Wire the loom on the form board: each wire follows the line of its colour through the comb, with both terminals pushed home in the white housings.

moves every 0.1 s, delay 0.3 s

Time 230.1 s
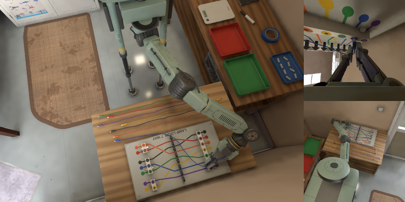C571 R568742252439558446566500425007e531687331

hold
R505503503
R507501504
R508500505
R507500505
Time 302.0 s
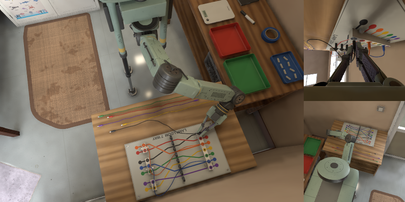C571 R562741291445558440573499432007e513667331

R499511500
R499512500
R499513500
R499512500
hold
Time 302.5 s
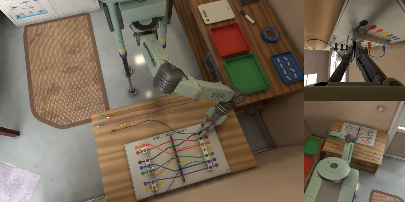C571 R562742291445558440573499432007e514668330

hold
R499505500
R499501500
R499499500
R499497500
hold
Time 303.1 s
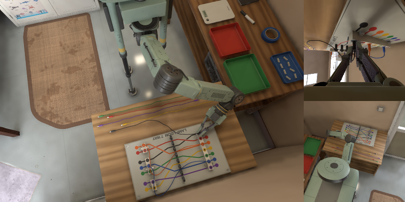C571 R561743291445558440573499432007e514668330

hold
R500500500500500500500
hold
hold
hold
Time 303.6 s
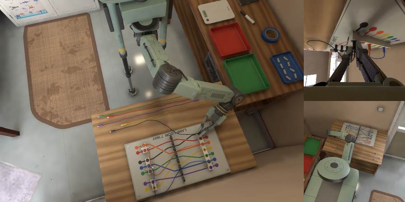C571 R561743291446559441573499432007e513668330

R500500500500500500510
R500500500500500500506
hold
hold
R501497502
R504490505500500501500
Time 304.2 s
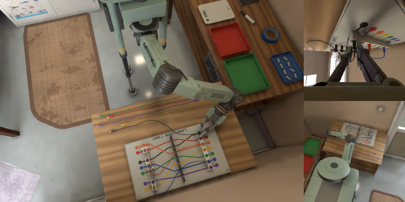C571 R561743291446559441573499432014e513668330

R507484508
R508481509
R507484508
R504492504
hold
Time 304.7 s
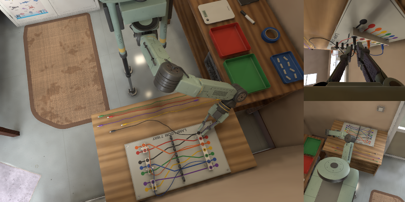C571 R563738293445559441573500432014e514666331

hold
R500500500
R500499500
R495489500502502497500
R487475500504504493518
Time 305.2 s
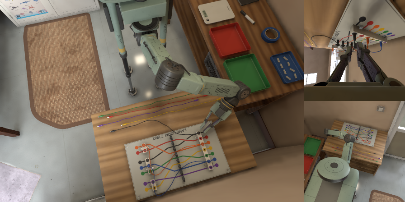C571 R565735295445559441573500432014e515664333

R474471501506506489500e458482500
R461476501508508488500e442491496
R451487499508509488500e433502494
R447498499508508488500e431511495
R445504500507508489500e432511501
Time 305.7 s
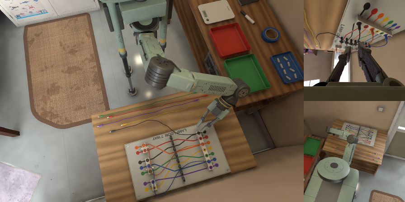C571 R555724295450571450567496426027e498658332

R446505500507508490500e436507509
R446506500507507490500e437506515
R447506500507507490500e440509518
R446506500507507490500
R446506500507507490500
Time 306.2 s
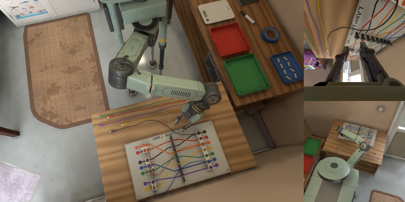C571 R526725295461586467555493417032e462662335

R447506500507507490500
R446506500507507489500
R448505500506507489500
R447505500506507490500
R446506500507507490500e468513534
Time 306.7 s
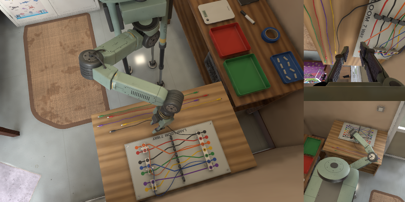C571 R499727295474595481544494410032e437667346

R447506500507507490500e473512532
R447509499506506491500
R449513499505505492500
R455520500504504494500
R461526500502503497500
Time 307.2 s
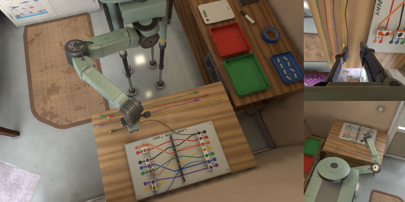C571 R468731295494600496530498405032e415678368

R470525500
R480520500
R490512500
R496505500
hold
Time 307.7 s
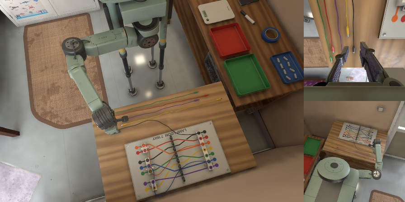C571 R449743295500600500526500403032e408687376

hold
hold
R500509499501500500482
R501518499501501500500
R501520499
R500516500500501500500
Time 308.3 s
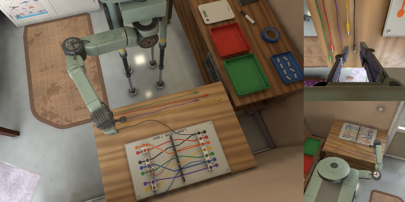C571 R448744295500600500526500403032e408688377

R500514500
R500513500
R500508500
hold
hold
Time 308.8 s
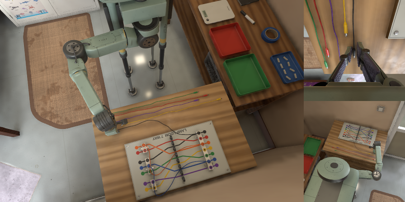C571 R448754295500600501525501403014e408693376

R500500500500500500486
hold
hold
hold
hold
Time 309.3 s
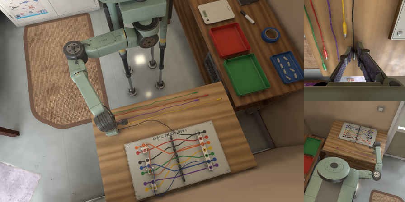C571 R448755295500600501525501403009e408693376

hold
hold
hold
R502489500
R504477501500501499500
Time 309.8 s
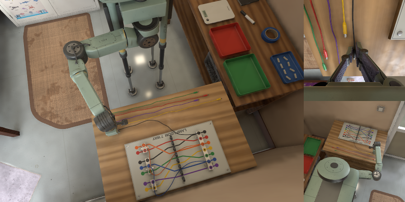C571 R448755295500600501525501403007e408693376

R504466504500502494500
R503459506501503489500
R501452508501505485500
R501450509502506483500
R501448510502506482500
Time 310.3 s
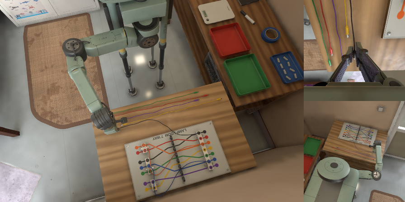C571 R449744296506600500523499403007e408690377

R501448510502506481500
R501446511502506481500
R501447511502506481500
R501447510502506481500
R501447510502506481500
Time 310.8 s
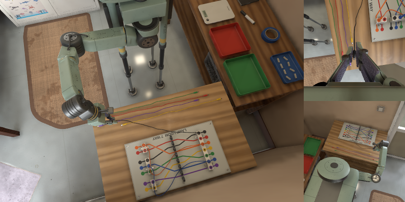C571 R450716301537593500511496401007e406687384

R501446510502506481500
R501447507502507482500e500495505
R500451495502507483500e503492496
R499457480502507484500e507492484
R500474462501507489500e512490471
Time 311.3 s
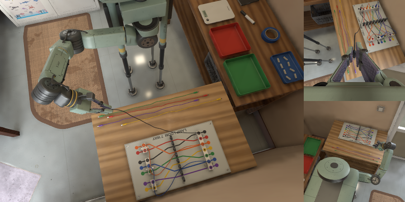C571 R451684307568573496497497400007e405684388

R500491448500507495500
R503500443500508499500
R506503442500510500500
R510503442499512501500
R513504444499513501500
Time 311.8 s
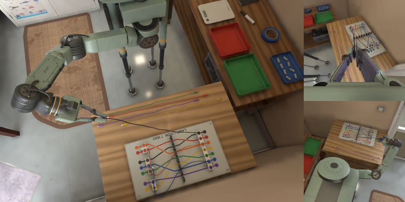C571 R450672290578561489486501401007e410680376

R516504447499514501500
R518506453500514500500
R520509471500510500500
R522513488499506500500
R521515499e489506511
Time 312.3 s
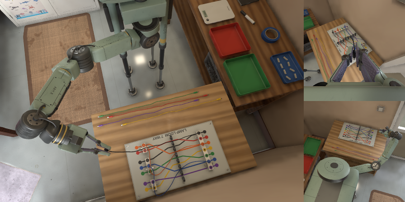C571 R458674259574562472463501407007e423676357

R518513504e490505511
R511508504
hold
hold
hold
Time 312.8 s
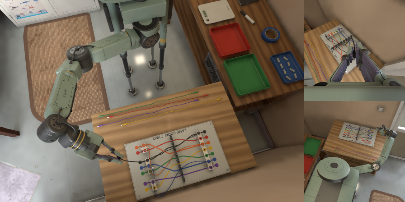C571 R468680257572561467458500409007e420679360

hold
hold
hold
R499501508
R500504517
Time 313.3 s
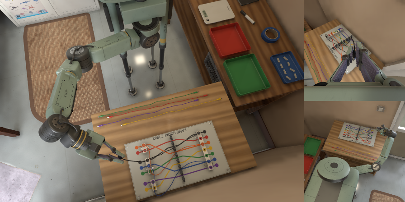C571 R468680257572561467458500409007e420679360

R504511518
R511518514
R515523512501497500500
R516522512501495500500
R512516512500492500500
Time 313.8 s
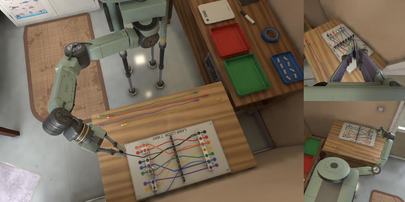C571 R469683263572561467458500409007e416681365

R509510512500490500500
R507508512500489500500
R507508512500489500500
R507508512500489500500
R506508511500489500500
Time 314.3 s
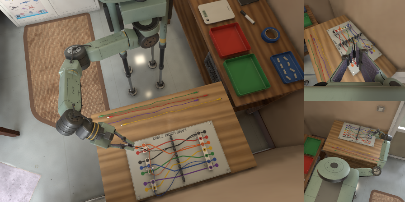C571 R476692270575561476470500405007e413687367

R506507510500490500500
R505505508500492500500
R503503505
R500501502
hold
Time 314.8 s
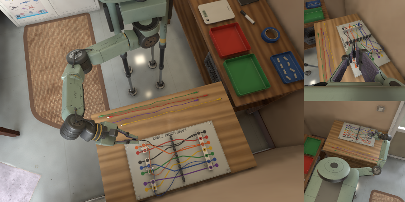C571 R479696276579561491489500401007e414692364

hold
hold
R504501489500500499500
R508503477500500497500
R513505464500500495500
R516505456499500493500
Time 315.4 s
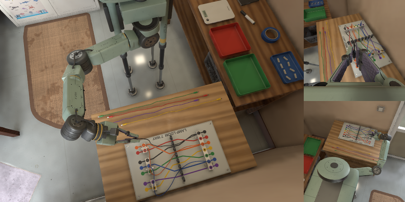C571 R479697276579561493491500400007e414692363

R521506453499500493500
R526509454499501494500
R534513462499501496500
R537518472
R526529486
